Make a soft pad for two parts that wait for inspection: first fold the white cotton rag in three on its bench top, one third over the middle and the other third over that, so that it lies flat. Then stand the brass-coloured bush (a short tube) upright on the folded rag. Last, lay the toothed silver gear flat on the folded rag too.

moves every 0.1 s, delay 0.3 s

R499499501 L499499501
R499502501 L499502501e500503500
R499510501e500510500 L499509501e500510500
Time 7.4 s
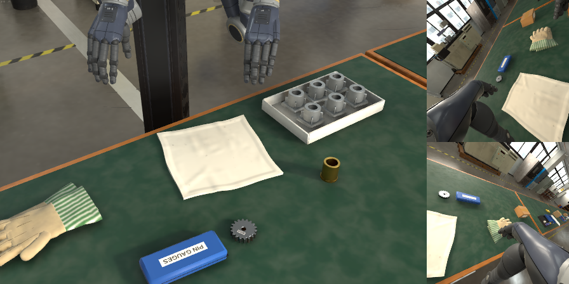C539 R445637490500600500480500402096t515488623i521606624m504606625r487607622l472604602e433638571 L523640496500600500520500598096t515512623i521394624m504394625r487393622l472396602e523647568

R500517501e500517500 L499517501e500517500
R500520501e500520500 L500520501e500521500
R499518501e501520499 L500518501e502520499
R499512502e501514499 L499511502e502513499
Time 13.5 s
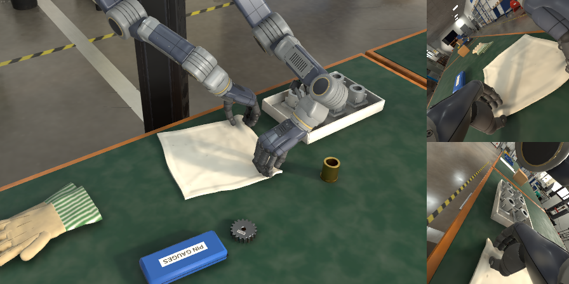C539 R518696517504600497594498533018t516528624i521561626m504562626r488562622l472564609e439639560 L534696469495600498594505533020t515472624i521438626m504438625r488438622l472435609e539644547

R497502501t499504500i500493499m500494499r500494500l500495500 L497502500t500495500i500508499m500505500r500505500l500506500
R497503501t499504500i500493499m500494500r500494500l500495500 L497502500t500495500i500507499m500505500r500505500l501506500
R496503500t499506500i500493499m500494500r500494500l501495500 L497502500t500495500i500506499m500505500r500506500l501506500
R496503500m500495500r500494500l501495500 L497502501t499493499i500506498m500505500r500506500l501505500
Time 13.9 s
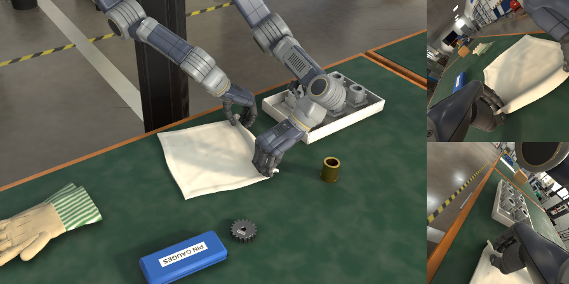C539 R517695516504600497594498533007t516533624i521555626m504555626r488556622l472558609e438639560 L533696468495600498594506533007t515467625i521445626m504444625r488444622l472443610e539645547

Ri500497499m500494499l500495500 Lt499497499m500505500r500505500
R496502501t500509497i499492497m500496498l500496500 L498501501t500495499i500504499
R495497501t501516495i498488496m501494497 L497496500t500488497i499505498m500502498
R494490500t502521492i498485494m501493496 L496489500t501481494i499508497m500503497
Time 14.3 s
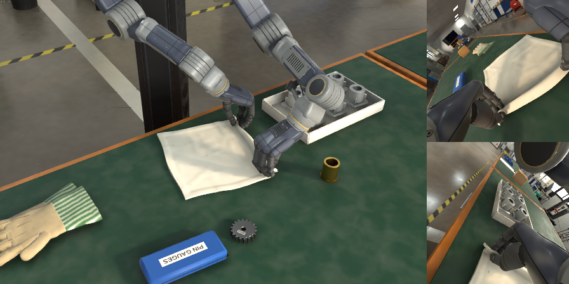C539 R517695516504600497594497533002t516535625i522552626m504551627r487548622l472552609e438640560 L532696468495600498594505533002t515466625i522449626m504448626r487451622l473450610e539645547

R492480499 L492479498500500499500t502477492i498511496m500505497
R488475498501500501500 L488474497e504495499
R482478496 L482477496500500498500
R480483494501500502500 L480483495501500497500i499512495
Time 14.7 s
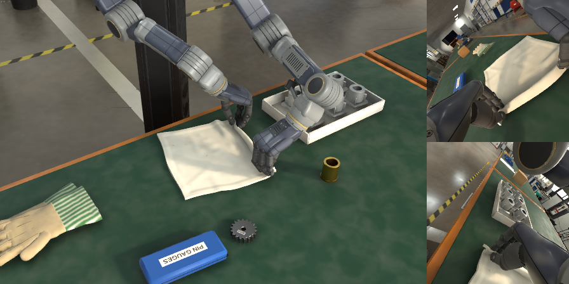C539 R515692515504600497594498533000t515536625i522551626m504550626r487547622l472549609e437641561 L531693468495600499594505533001t515464625i522448626m504449625r487453622l473451610e539645547

R487490497 L486490496t502478492
R496496499501500501500
hold
hold
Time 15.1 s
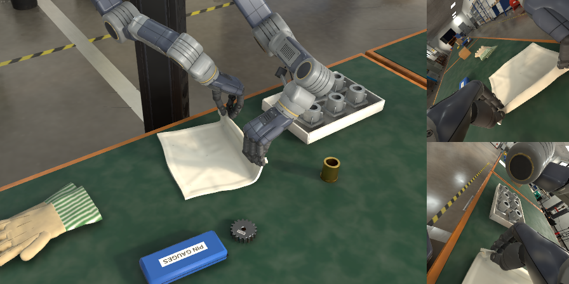C539 R508684513502600498594499533000t516536625i523551626m504550626r487547622l472549609e435642560 L524684465499600499594502533000t514464625i520449626m503449626r488453622l473451610e539644545

L499499501
hold
hold
hold
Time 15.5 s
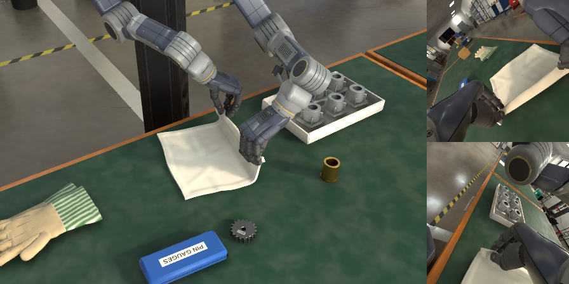C539 R507683513501600499594499533000t516536625i523551626m504550626r487547622l472549609e435642560 L524684465498600500594502533000t514464625i520448626m503449626r488453622l473451610e539644545

L499499501
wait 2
R488502497 L488502497500500499500
R477505493501500501500 L477505493500500498500
R477511493 L477511493
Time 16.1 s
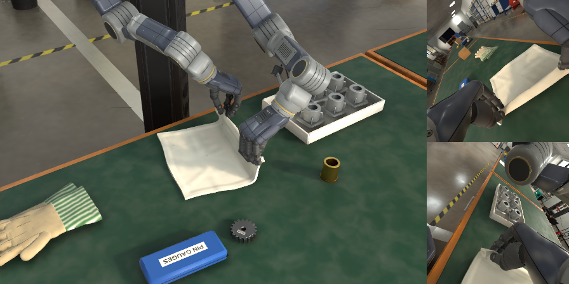C539 R507683513501600499594499533000t516536625i523551626m504550626r487547622l472549609e435642560 L523683465498600500594502533000t514464625i520448626m503449626r488453622l473451610e539644545

R483516496 L483516495
R491516498 L490516498
R495513500i497488495 L495512500t502479492
R497507501t501513495i498495498m500500498r499506500l499506501 L498506500t502487495i500505498m501499499r499494500l499495500
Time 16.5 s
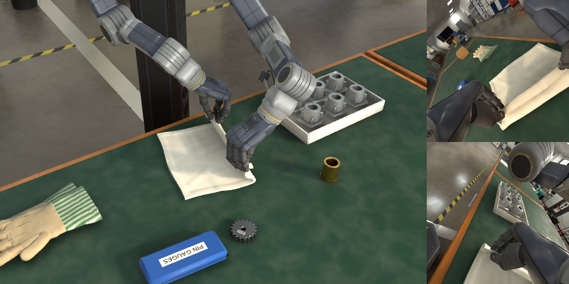C539 R499688510500600500594500533000t515536625i523551626m504550626r487547622l472549609e431645560 L515688462500600500594500533000t514464625i520448626m503449626r488453622l473451610e536645543

Rt500499499i499509501m500510499r499515500l498513501 Lt501502498i501489501m501489500r500488501l497484501
Rt500489499i499513499m500515500r500521500l499519500 Lt501512500i501483500m501482500r499479500l499482500
Rt500486500i499517500m500518500l500515500 Lt500515500i500484500m500484500r500485500l500486500
Ri500515499r501510499l501509499 Li500489499m500489500r501493499
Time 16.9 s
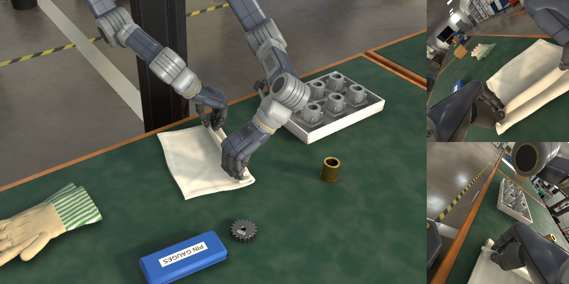C539 R498692509500600500594500533002t515536624i522553626m504553625r487553622l471555610e430645560 L513692461500600500594500533002t515463624i521446626m504446625r487447622l472445610e535646543

Rt500495500i500508499l502506499 Lt500505500m500496500r501495499l501494499
Ri500502500m500501500r500502500l501504499 Lt500501500i500499499
Lr500496500
Ri500499500l500501500
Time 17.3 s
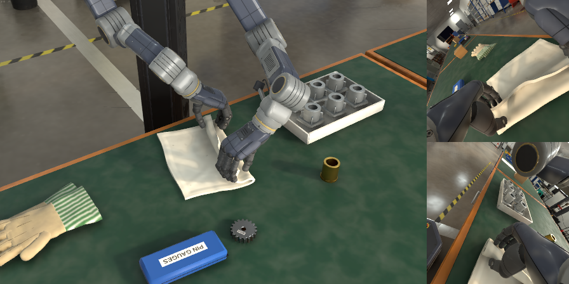C539 R498692510500600500594500533032t515523624i521570626m504570625r487569622l472569610e430645560 L514692461500600500594500533032t515477624i521430626m504430625r487433622l472432610e535646543

Ll500499500
hold
hold
hold
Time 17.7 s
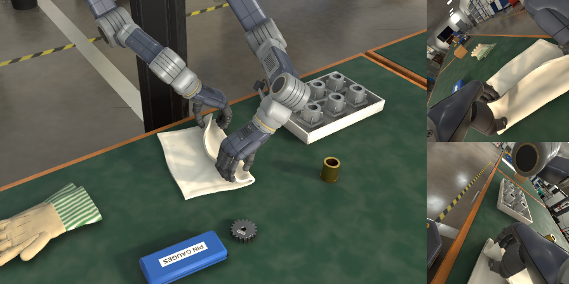C539 R498692509500600500594500533032t515523624i521570625m504570625r487571622l472573609e430645560 L513692461500600500594500533033t515477624i521430625m504429625r488429621l472428609e535646543

hold
L500499502
hold
hold
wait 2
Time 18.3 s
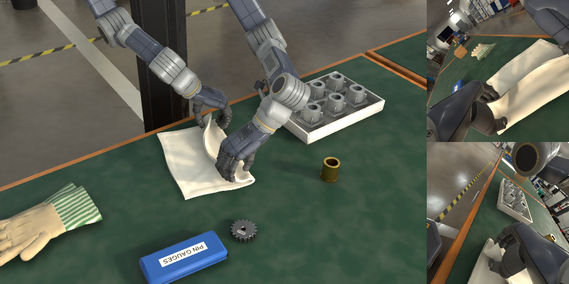C539 R498692509500600500594500533032t515523624i521570625m504570625r487571622l472573609e430645560 L514692462500600500594500533033t515477624i521430625m504429625r488429621l472427609e535646543

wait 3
R494497499 L494497499
R487495497 L487495497
R480491494e497502500 L480491494
R473489492 L473488492
R465488490500500498500 L466488491498500500500e496498491
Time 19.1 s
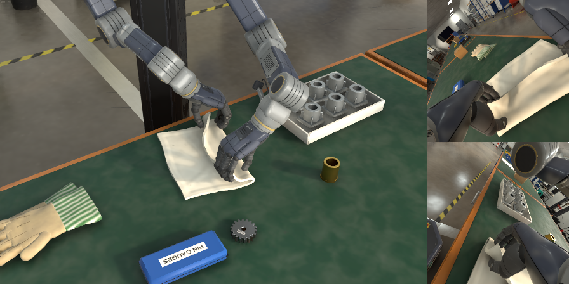C539 R495691509500600500594500533032t515523624i521570625m504570625r487571622l472573609e429646560 L511691461500600500594500533033t515477624i521430625m504429625r488429621l472427609e534646542

R459489489501500497500 L460489491497500501500
R460494490501500497500 L460493492497500501500
R464498491501500498500 L465498492
R473500493 L474500493
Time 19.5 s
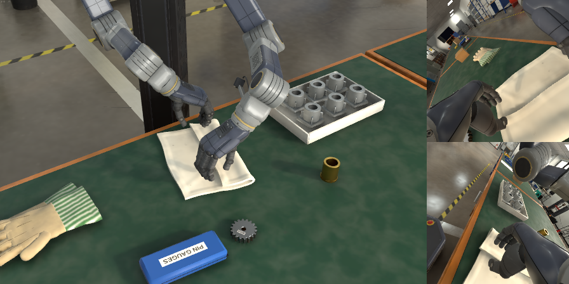C539 R481686504503600500594497533032t515523624i521570625m504570625r487571622l472573609e425649560 L497686456500600498594501533033t515477624i521430625m504429625r488429621l472427609e532646538

R482502495 L482501495
R490502498 L490501498
R495501499 L495500499
hold
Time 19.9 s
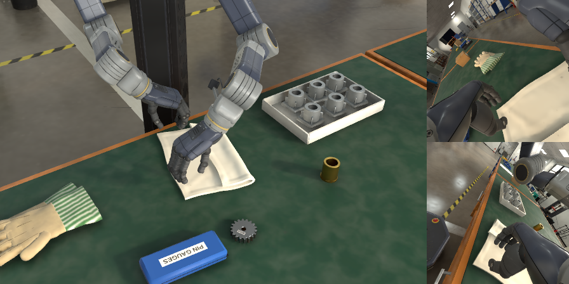C539 R468686500505600501594495533032t515523624i521570625m504570625r487571622l472573609e420650559 L485686453499600497594502533033t515477624i521430625m504429625r488429621l472427609e528646534

R500499501
hold
hold
R499510501500499500500 L501510502499499500500
R500521500 L502521502
